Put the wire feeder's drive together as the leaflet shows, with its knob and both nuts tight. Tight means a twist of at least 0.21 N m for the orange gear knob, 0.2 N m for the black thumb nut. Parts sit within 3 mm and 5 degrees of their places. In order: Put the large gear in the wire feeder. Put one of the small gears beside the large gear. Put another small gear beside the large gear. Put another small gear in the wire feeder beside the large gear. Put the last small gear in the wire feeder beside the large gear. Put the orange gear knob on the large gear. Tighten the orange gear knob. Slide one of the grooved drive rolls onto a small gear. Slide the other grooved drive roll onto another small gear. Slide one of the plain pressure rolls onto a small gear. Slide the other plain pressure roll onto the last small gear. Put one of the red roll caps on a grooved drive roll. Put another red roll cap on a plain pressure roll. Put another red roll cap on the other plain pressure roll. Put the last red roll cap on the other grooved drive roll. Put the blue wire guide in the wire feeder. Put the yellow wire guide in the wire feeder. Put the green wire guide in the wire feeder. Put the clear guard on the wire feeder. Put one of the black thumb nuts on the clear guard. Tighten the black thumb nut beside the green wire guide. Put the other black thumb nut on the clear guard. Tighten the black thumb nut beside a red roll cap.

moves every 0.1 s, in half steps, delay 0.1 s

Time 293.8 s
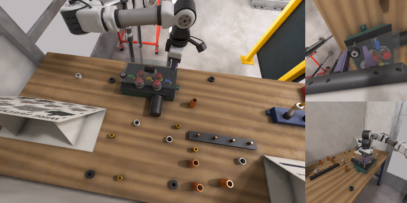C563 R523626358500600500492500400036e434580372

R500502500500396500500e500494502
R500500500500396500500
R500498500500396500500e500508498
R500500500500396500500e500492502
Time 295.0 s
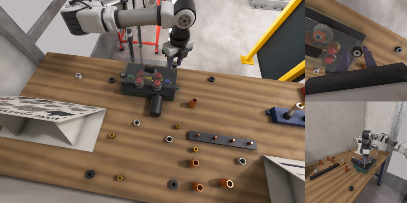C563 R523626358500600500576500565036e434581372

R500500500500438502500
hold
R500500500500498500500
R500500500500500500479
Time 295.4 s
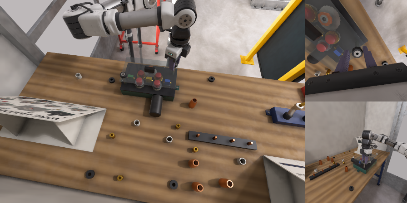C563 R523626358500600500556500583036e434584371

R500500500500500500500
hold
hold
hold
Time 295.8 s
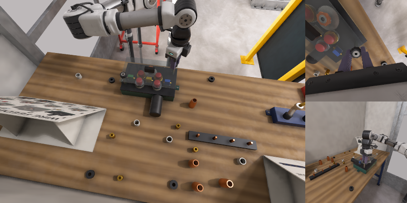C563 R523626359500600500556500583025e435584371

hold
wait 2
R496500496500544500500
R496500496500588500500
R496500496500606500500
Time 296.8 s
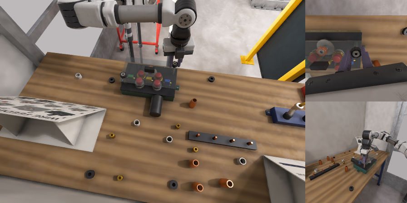C563 R523626358500600500600500498025e434576374

R498500496500606500500
R498500496500606498500
R498500496500606498500e502472512
R500500496500606500500e500494502
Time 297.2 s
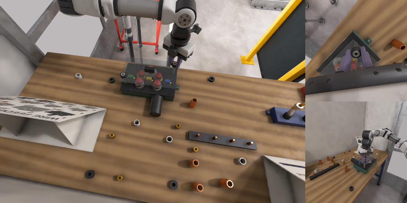C563 R523626358500600500570500428025e434566377

R500500496500608498500e498502500
R500500496500608498500e498510498
R500500496500606498500
R500500496500606498500e498504500
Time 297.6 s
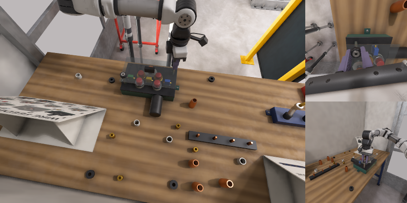C563 R523626359499600500489500401025e434565377

R500500496500608498500e498504500
R500500494500608498500e498506498
R500500494500606498500e498504500
R500500494500606498500
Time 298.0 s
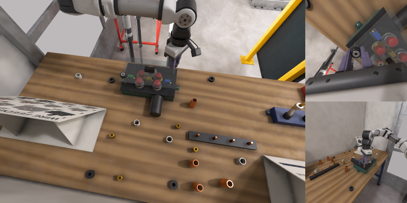C563 R523626359499600500422499438025e434566377

R500500494500606498500e496502502
R500500494500608498500e496506500
R498500494500608498500e496516496
R498500494500606498500e496502502
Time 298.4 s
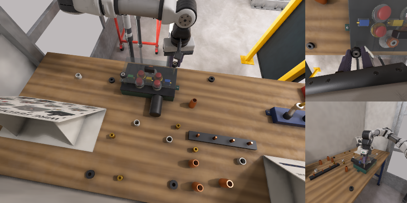C563 R523626359499600500400499502025e434565377

R498500494498606498500e496502502
R498500494498608498500e498502502
R498500494498608498500
R498500494498606500500e502468514
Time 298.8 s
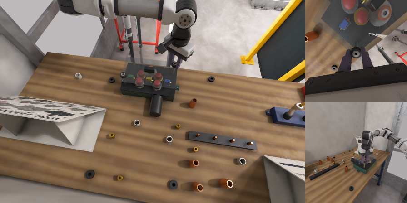C563 R523626359500600500438499578025e434564378

R498500494500600500511
R498500494498564500500
R498500494498524500500
hold
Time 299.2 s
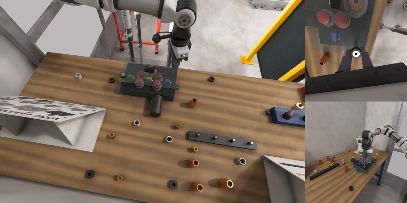C563 R523626358500600500480500598027e435559380

hold
hold
hold
hold
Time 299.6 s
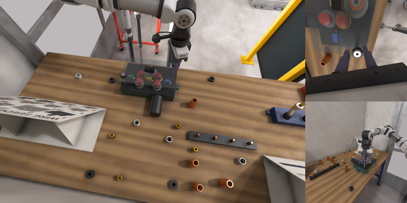C563 R523626358500600500481500598036e435559380

R500500500500458500500
R500500502500414500500
R500500500500396500500
R500500500500396500500e495546482
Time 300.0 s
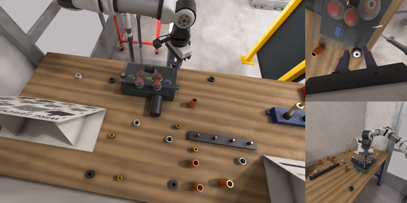C563 R523626358500600500435500576036e434565378

R500500500498396500500
R498500498498396500500
R498502500500396502500
R500500500500394502500
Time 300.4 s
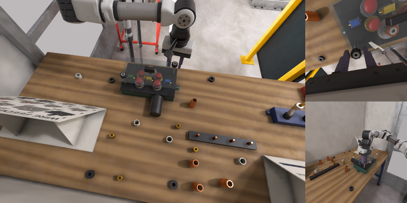C563 R522626358500600500402500518036e433571375

R500500500498394500500
R500500500498396500500e504540488
R500500500500396500500
R500500500500396500500e500502500
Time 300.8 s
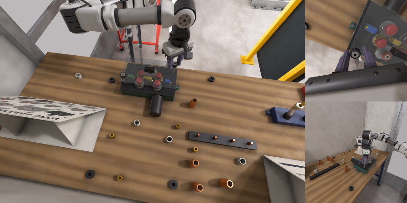C563 R523626358500600500418500443036e434579373

R500502500500396500500
R500500500500396502500e500510496
R500500500500396500500e500492502
R500500500498396500500
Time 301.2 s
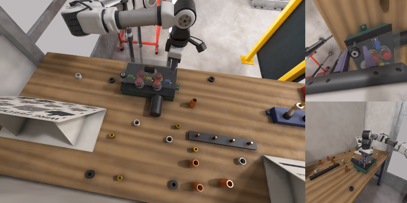C563 R523626358500600500492500400036e434580372

R500500500498396500500e500510498
R500500500500394500500e500494502
R500500500500394500500e500494502
R500500500500396500500
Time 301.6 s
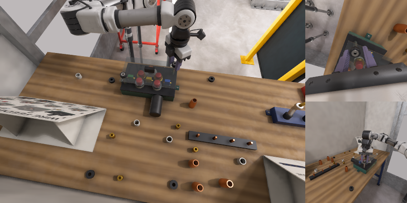C563 R523626358500600500565500424036e434580373

R500500500500396500500e500492502
R500500500498396500500
R500500500498396502500
R500500500500396502500e502494500
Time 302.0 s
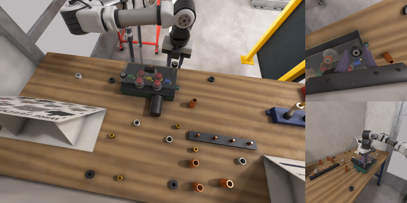C563 R523626358500600500600500492036e434582372

R500500500500396500500e500486504
R500500500500396500500
R500500500500394500500e500508498
R500500500500402500500e502490502
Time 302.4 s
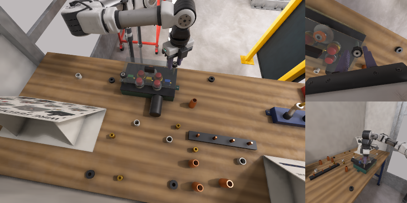C563 R523626358500600500576500565036e434582372

R500500500498440500500
R500500500498478500500
hold
R500500500500500500479
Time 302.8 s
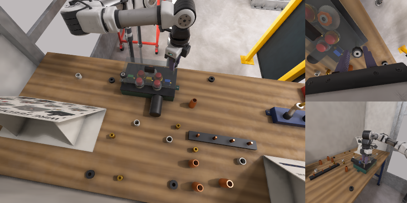C563 R523626358500600499556500583036e434581372

hold
hold
hold
hold
hold
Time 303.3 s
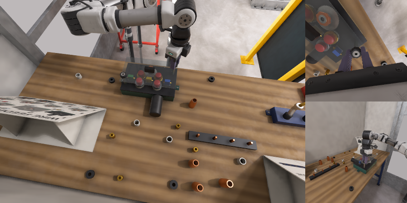C563 R523626359500600500556500583025e434581372

hold
hold
R498500496500544500500
R498500496500588500500
R498500496500606500500
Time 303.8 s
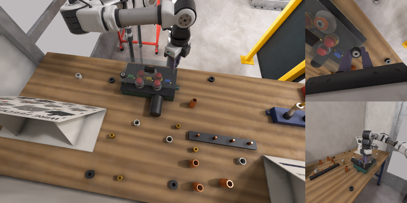C563 R523626359500600500578500562025e434578373

R498500496502606500500
R498500496502606500500
R498500496500608500500
R498500496500608500500
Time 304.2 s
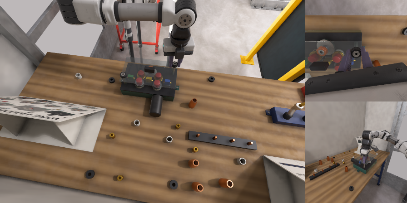C563 R523626358500600500599500488025e434570375

R498500496500606498500
R498500496500606498500e498486508
R498500496500606498500e500490506
R500500496500606498500e498498502
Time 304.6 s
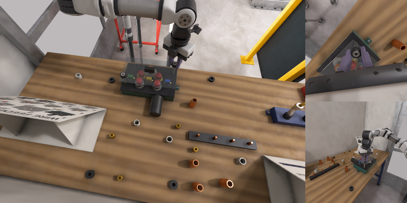C563 R523626359499600500569500428025e434566377

R500500496500608498500e498508498
R500500496500608498500e498500502
R500500496500606498500e496504500
R500500496500606498500
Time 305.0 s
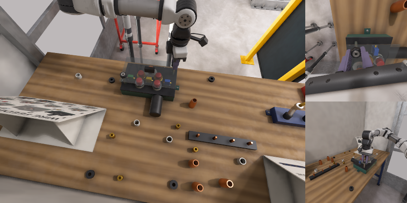C563 R523626359499600500488500401025e434565377

R500500496500606498500e496506500
R500500494500606498500e496508500
R500500494500608498500e496508500
R500500494500608498500e498504500
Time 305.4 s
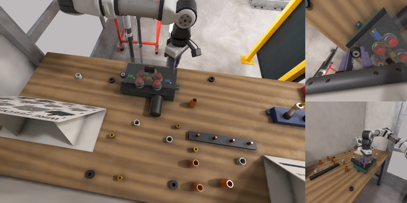C563 R523626359499600500428500430025e434565377

R500500494500606498500e496496504
R500500494498606498500e496504500
R500500494498608498500
R498500494498608498500e496504502
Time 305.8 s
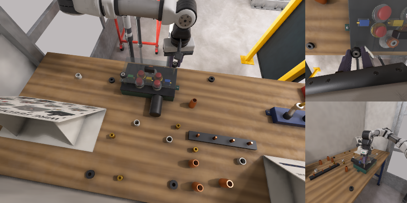C563 R523626359499600501400499502025e434566377

R498500494498606498500e496506502
R498500494498606498500e496508500
R498500494498608498500e498506500
R498500494498606498500
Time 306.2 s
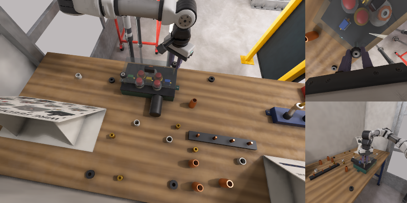C563 R523627359499600501431499572025e434566377

R498500494498600498511
R498500494498564500500
R498500494498524500500
hold
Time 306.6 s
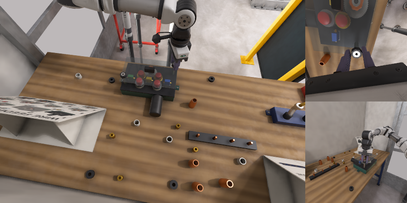C563 R523627358499600500480500598035e435561379

hold
hold
R500500500500456500500
R500500500500414500500e494542484
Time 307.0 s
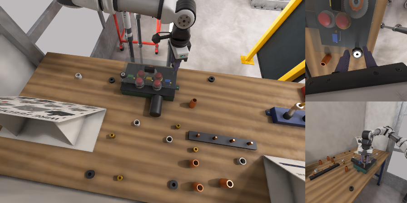C563 R523626358500600500477500597036e434561379

R500500500500398500500
R500502500500396500500
R500500500498394500500
R500500500498394500500
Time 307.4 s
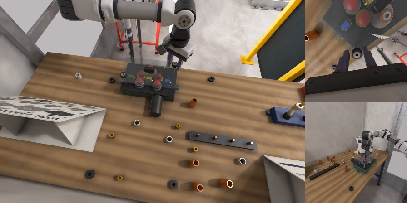C563 R523627358500600500416500554036e433570376

R500500500500396502500
R500500500500396502500e504538486
R500500500498396500500
R498502500498396500500
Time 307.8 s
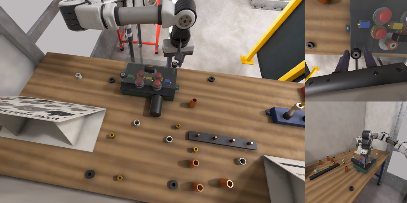C563 R523627358500600500405500469036e434579373

R500500500500396500500e500510498
R500500500500396502500e500496500
R500500500500396502500
R500500500500396500500e500500500
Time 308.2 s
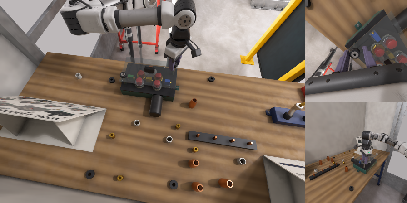C563 R523627358499600500454500411036e434581372

R500500500500396500500e496490504
R500500500498396500500
R500500500500394500500e500502500
R500500500500394500500e500494502
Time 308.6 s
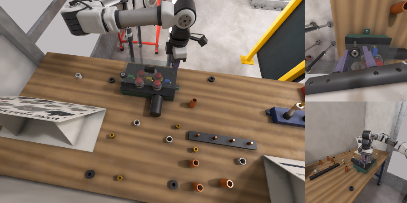C563 R523627358500600500531500405036e434581372

R500500500500396500500
R500500500500396500500e500500500
R500500500500396500500e496490504
R500500500498396500500
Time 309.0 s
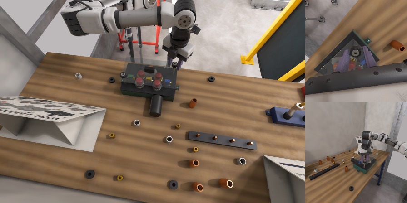C563 R523627358500600500584500446036e434581372

R500500500498396500500e500502500
R500500500500402502500e498488502
R500500500500438502500
R500500500500478500500
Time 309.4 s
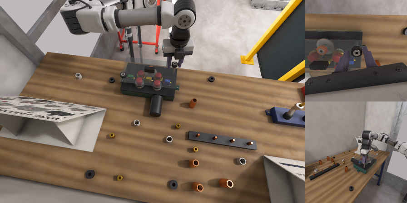C563 R523627358500600500598500518036e434580372

hold
R500500500500500500479
hold
hold
hold
